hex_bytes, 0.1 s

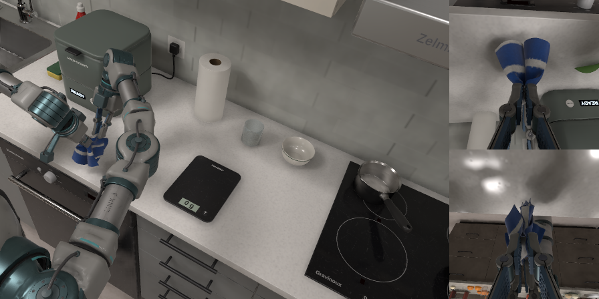R -264 797 803, -25 90 -36, 90 7 -44, 7. L -293 790 753, 13 89 44, -90 -8 43, 4. Base. Camera 931, 10 71 70, 99 -14 0

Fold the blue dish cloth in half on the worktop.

83E7B581084E8537DEECD7EB84A84E7B4872827EF1800800800
